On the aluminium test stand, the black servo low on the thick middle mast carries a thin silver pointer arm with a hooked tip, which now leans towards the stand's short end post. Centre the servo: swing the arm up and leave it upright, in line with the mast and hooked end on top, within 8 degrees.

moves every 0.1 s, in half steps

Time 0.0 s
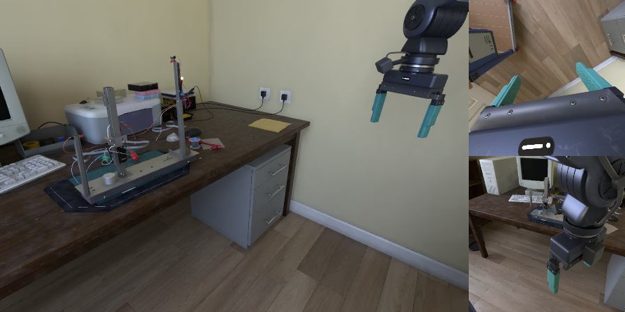C525 R599544391498600501460499592110e612405295

R500500500500500500460
R487502499502502501460
R469504500505506503460
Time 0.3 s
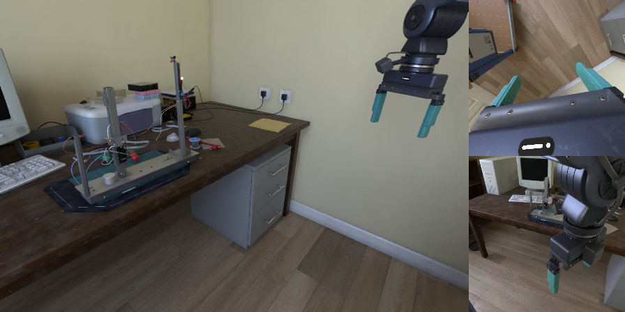C525 R598544391498600501460499592110e612405295

R434508500510512506500
R403512502515516510460
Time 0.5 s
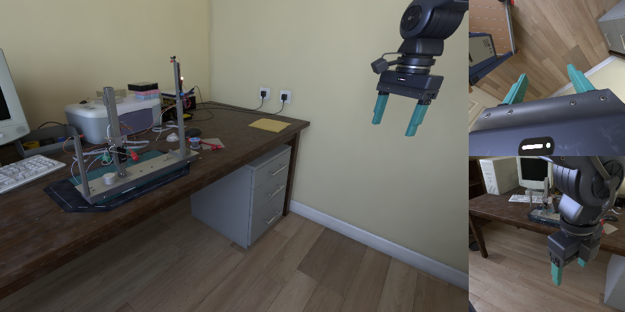C525 R595544391497600503463496593070e611405294

R374514502518522514460
R359516502521524515460
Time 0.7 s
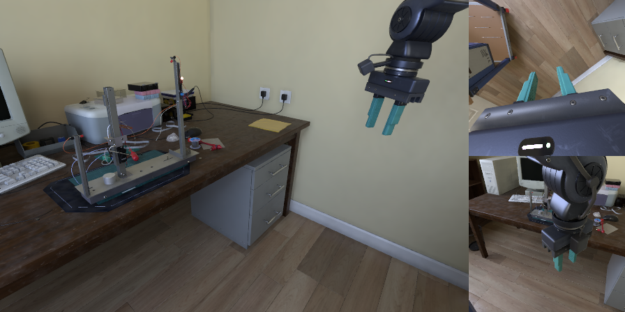C525 R585546391494600508468490594030e609405294

R351518500519526517470
R349520500517526518500
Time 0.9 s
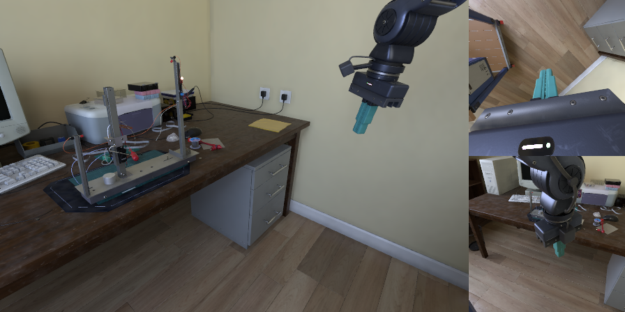C525 R573547391491599514475484596000e606405294

R349520500516526519500
R349520500514524519500
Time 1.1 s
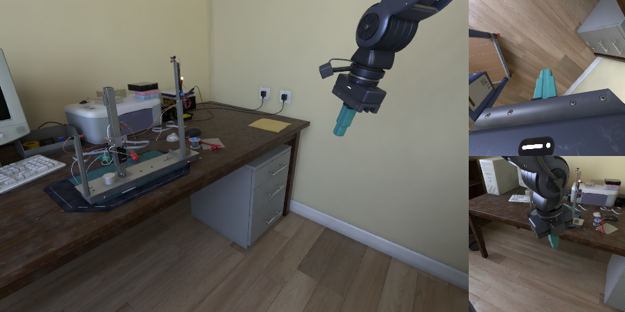C525 R561549391487597519483479596000e603406295

R349518500512524520500
R349520500507524519500
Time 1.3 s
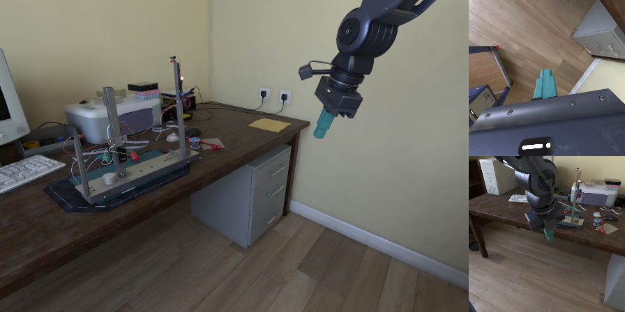C525 R549550391484596524491475596000e599407297

R349520500505524519500
R351520500503524520500
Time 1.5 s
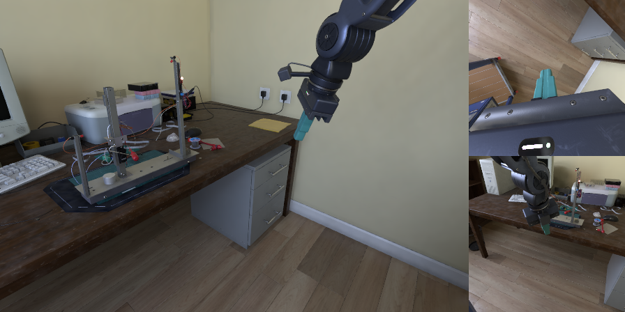C525 R537552391481595526499473596000e593409299

R351522500501524520500
R351522502501524518500
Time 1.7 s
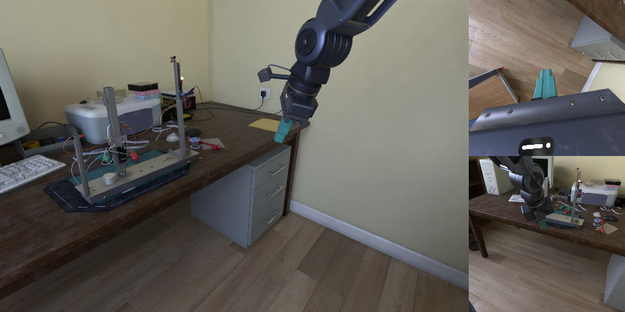C525 R525554391477593528507473596000e587410301

R349522502499522519500
R349524502499522519500
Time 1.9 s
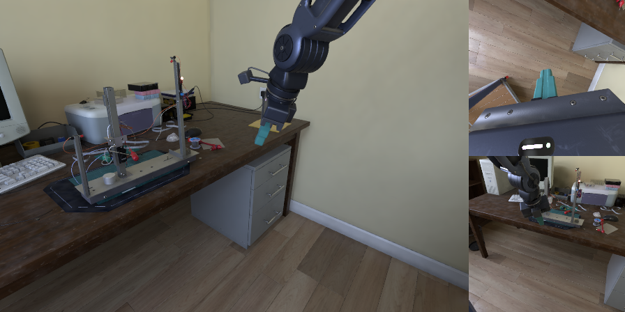C525 R512556392475592530515473595000e580413303

R350524504500522521500e417538523
R350524504500522521500
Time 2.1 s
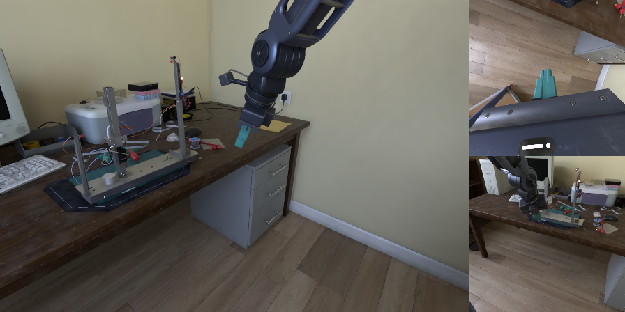C525 R500558392472591531522475594000e573416305

R350524506500522523500
R350526506500522523500
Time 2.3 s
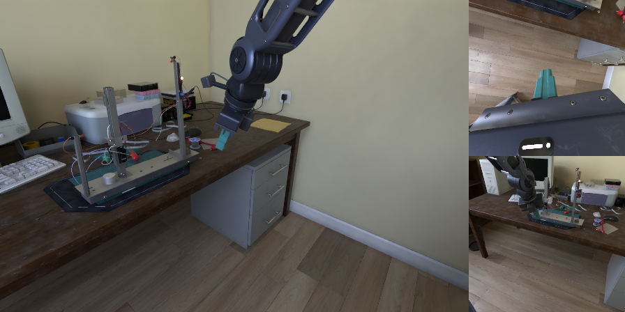C525 R488560392468589533530477593000e566419306

R351528510501522525500
R352528512501522525500
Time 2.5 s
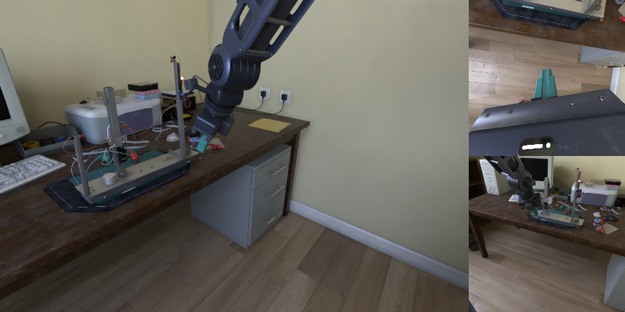C525 R479561393466588534535478591000e558424307

R352528514501522525500
R353530516499520525500
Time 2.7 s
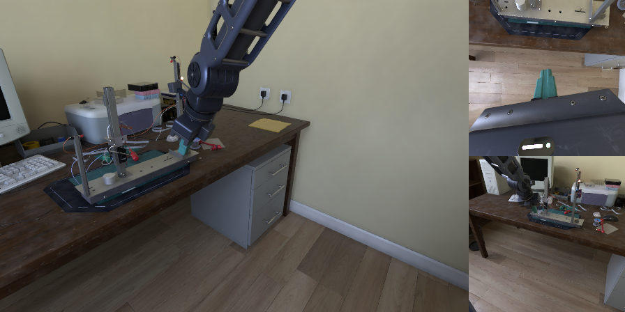C525 R464564394461585537544482588000e550428308

R353532518499520527500
R355534523500520529500
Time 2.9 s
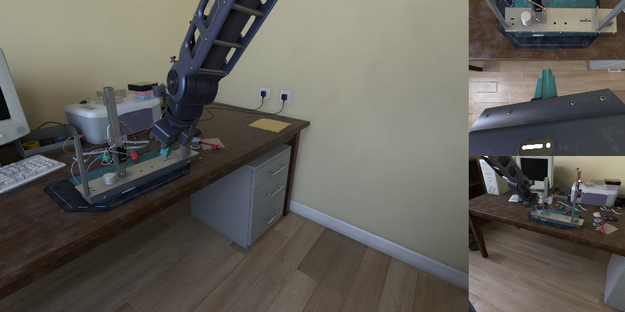C525 R452567396458582539550486585000e543434309

R360536526500520529500
R368538532499518527500
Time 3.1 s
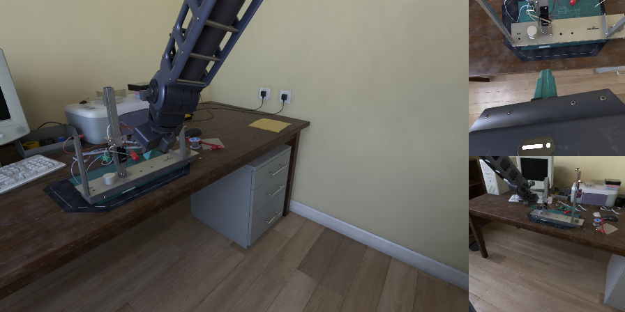C525 R440570398453578541556490582000e536440310

R387538533499516525500
R406536534500512521500
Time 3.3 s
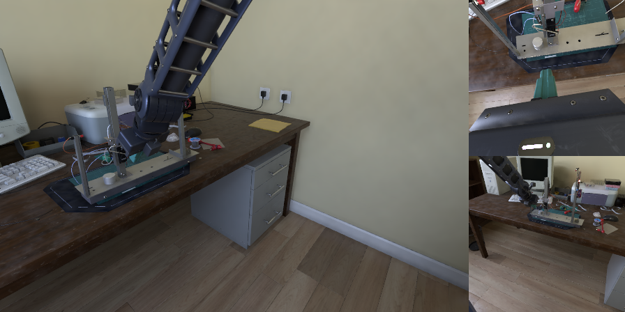C525 R430573400450575543560495580000e530446313

R431530529500510516500
R453522525501506512500
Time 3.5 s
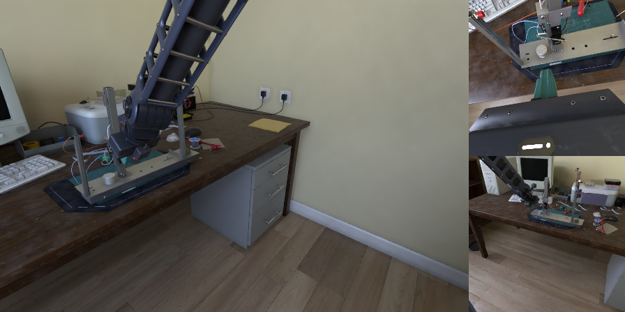C525 R423576403448573544563498578000e527451315

R474514518500504508500
hold
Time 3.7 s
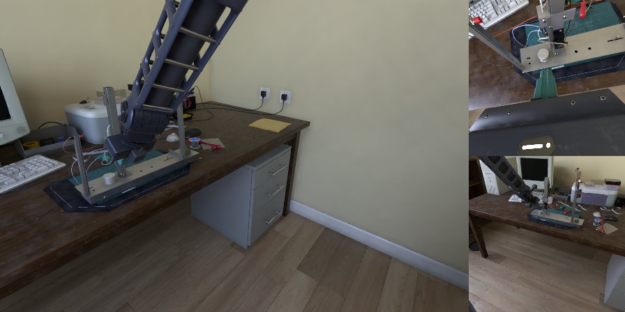C525 R420577404447571545564499577000e525454317

hold
hold
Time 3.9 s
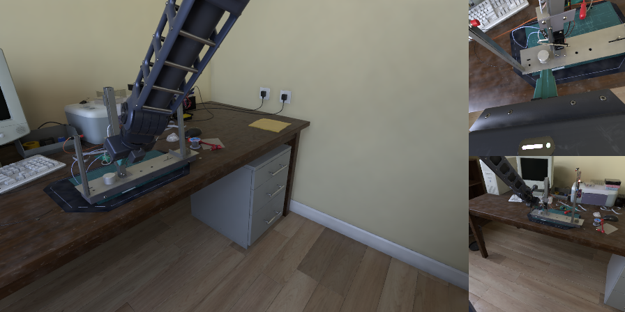C525 R420578405446571545564500577000e526455318

R499500502
R486504508
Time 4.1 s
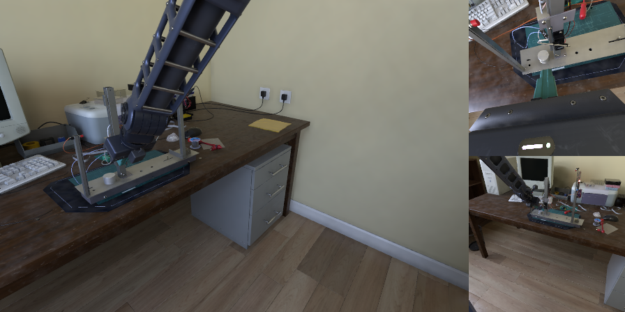C525 R420578405446571545564500577000e526455318

R471508516
R456512527
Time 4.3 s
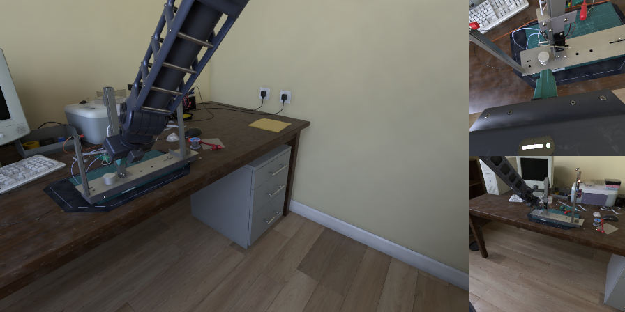C525 R418578406446571545564500577000e524456318

R447514533500498500500
R449510533e461550500
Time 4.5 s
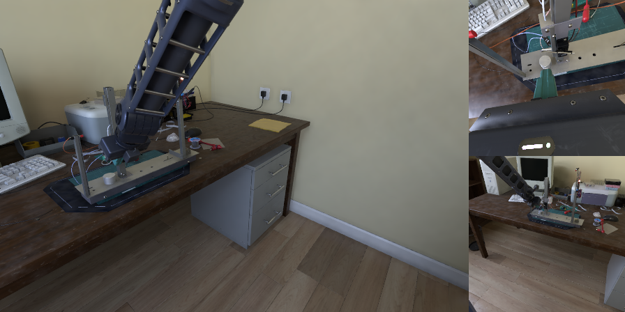C525 R414579409446571545564500577000e521460318

R458506528e466542499
R473494522e478526496
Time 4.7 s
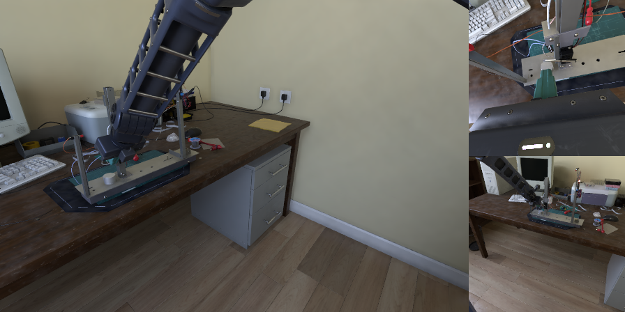C525 R410580411446571545564500577000e518464318

R486486518e491510496
R497476513
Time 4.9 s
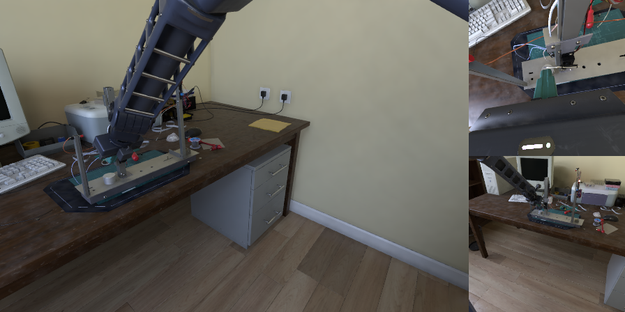C525 R409579413446571545564500577000e517466318

R504474513
R510474514
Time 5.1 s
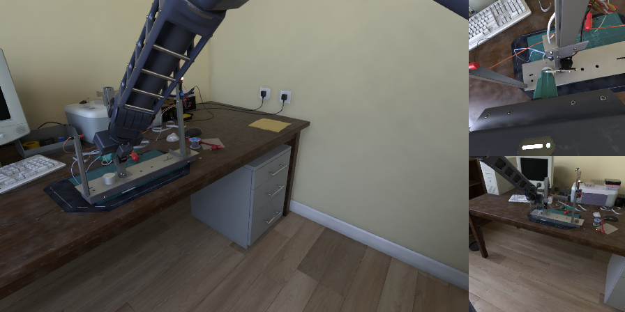C525 R409577414446571545564500577000e517465318

R513476517
R516478520
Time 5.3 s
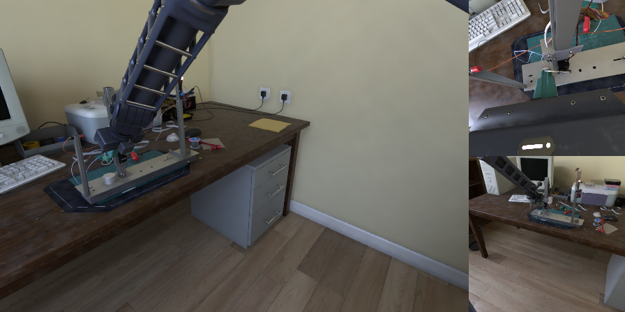C525 R410576415446571545564500577000e518464318

R517482522
R517486522
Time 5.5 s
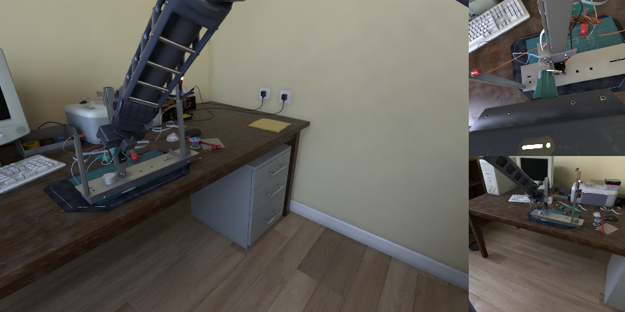C525 R411574416446571544563500577000e519463319

R516490520
R513494517
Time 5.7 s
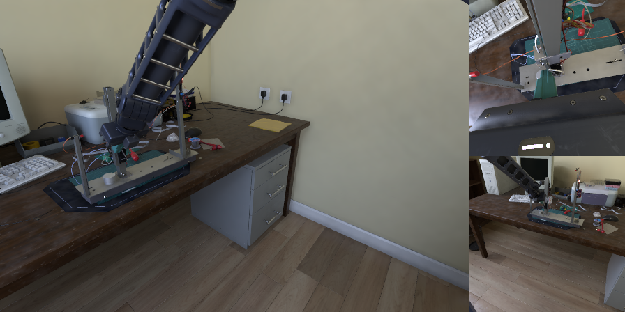C525 R412573418446571544563500577000e520463320

R510496512
hold
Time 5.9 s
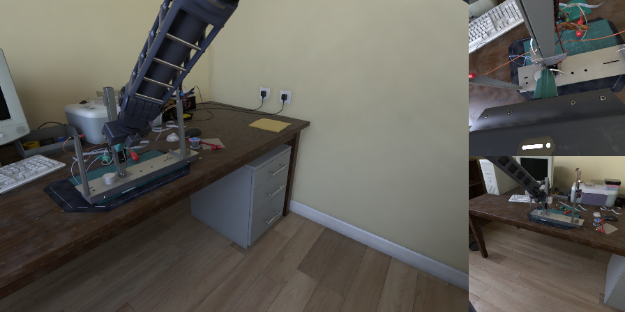C525 R413573419446571545564500577000e521462321

R504498505
hold
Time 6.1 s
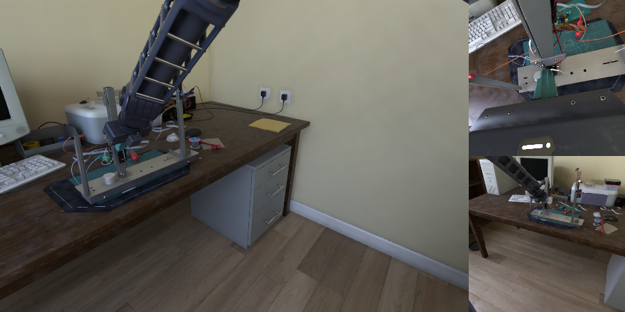C525 R413573419446571545564500577000e521462321

hold
hold
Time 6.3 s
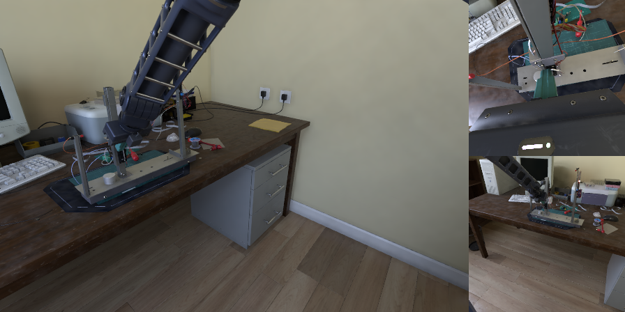C525 R413573419446571545564500577000e521462321

hold
hold
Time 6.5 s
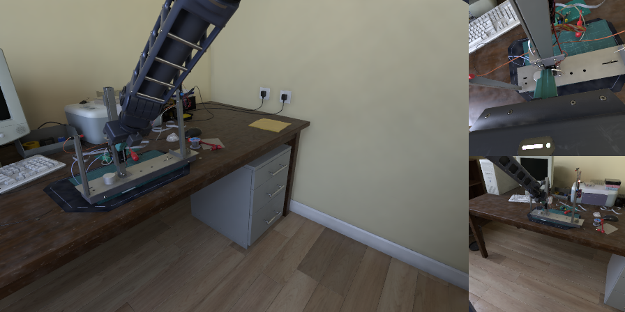C525 R413573420446571545564500577000e521462321

hold
R501498496
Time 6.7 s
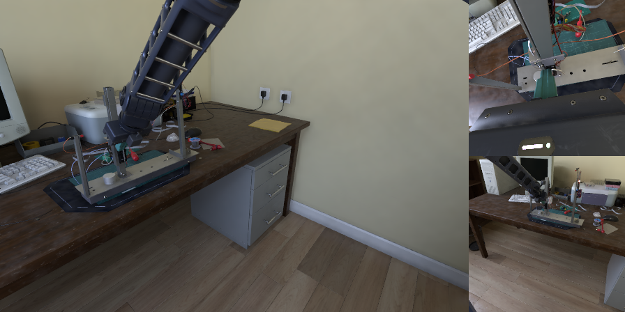C525 R413573420446571545564500577000e521462321

R501494489
R508484477
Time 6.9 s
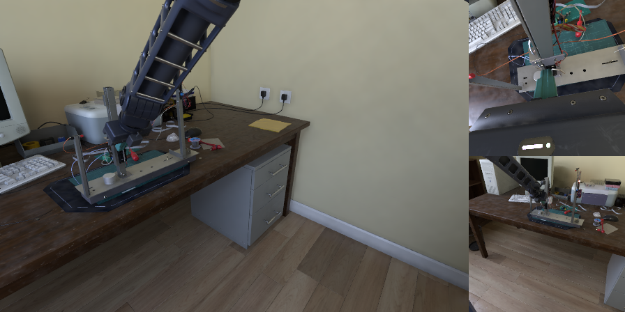C525 R413573419446571545564500577000e521462321

R518474468
R534462457
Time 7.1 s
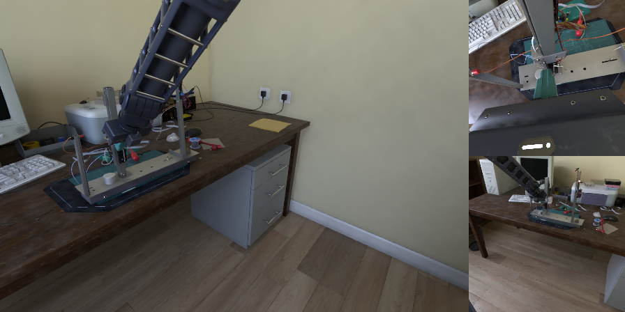C525 R414572418446571545564500577000e522459319

R548456447500500500540
R560454440500500500540
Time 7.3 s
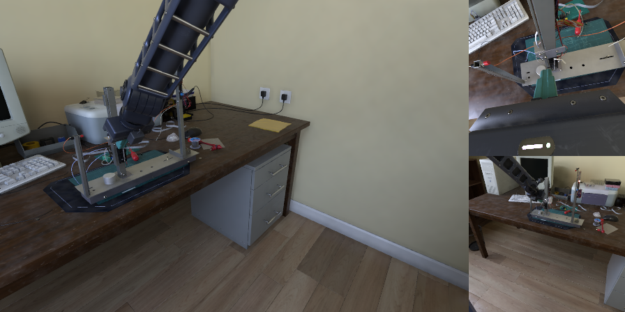C525 R418568413445571545564500577000e526454317

R568458438500500500540
R565466443500500500540
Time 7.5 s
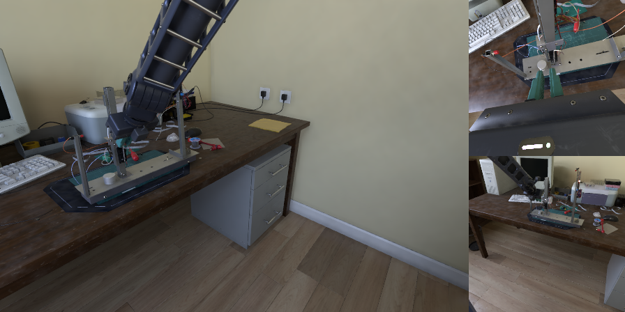C525 R423564408445571545564500577023e531447315

R557472451500500500540
R542480464500500500540
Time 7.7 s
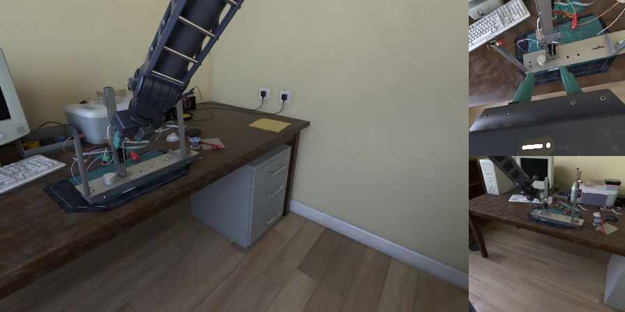C525 R427562405445570545564500577051e535442314

R529488476500500500540
R517494487499500498529
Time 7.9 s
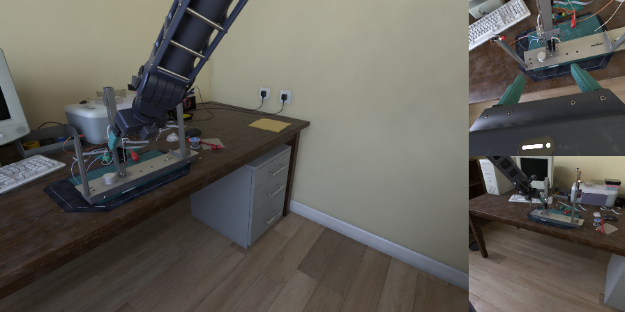C525 R431560401445570545564500577101e538439313

hold
hold
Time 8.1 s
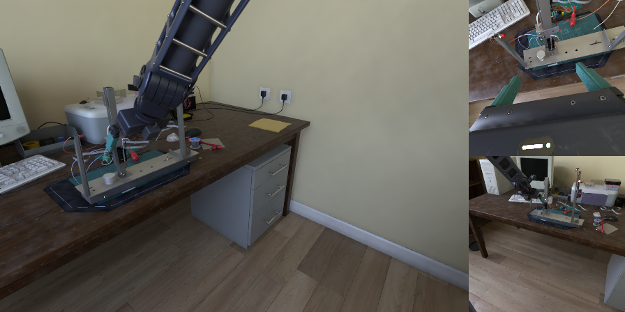C525 R432560400446571545564500577110e538439312

R501498502500500500500
hold
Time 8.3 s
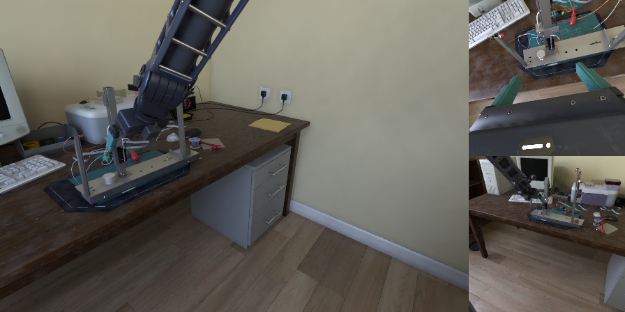C525 R432560400446571545564500577110e538439312

hold
R500500500
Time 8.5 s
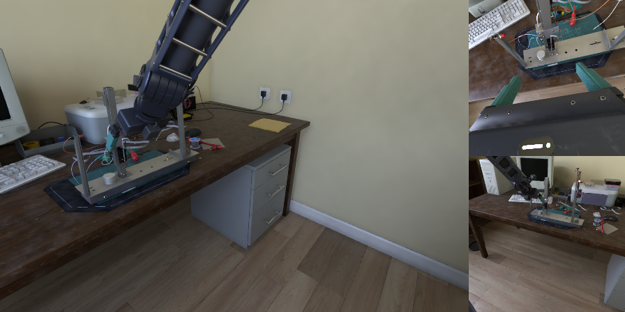C525 R432560401446571545564500577110e538439312

hold
hold
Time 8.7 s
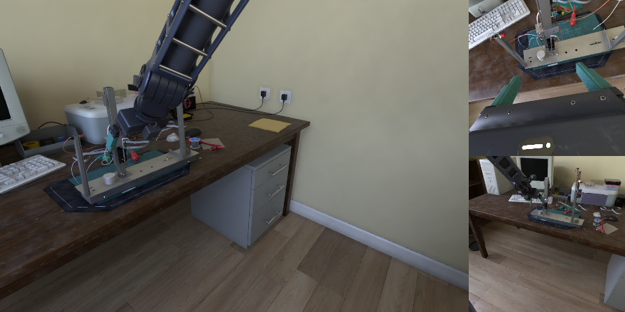C525 R432560401446571545564500577110e538439312

hold
hold
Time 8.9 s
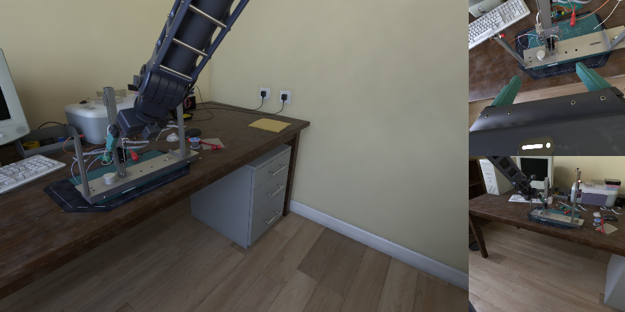C525 R432560401446571545564500577110e539439312

hold
hold
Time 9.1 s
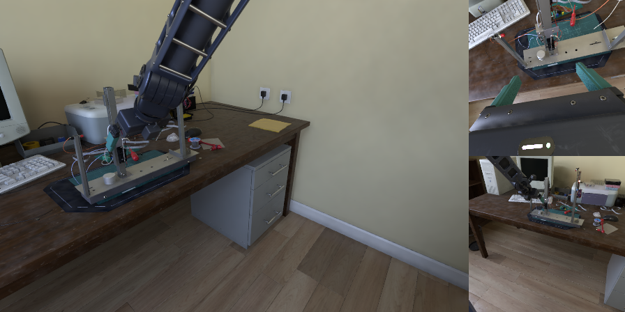C525 R432560401446571545564500577110e539439312

done
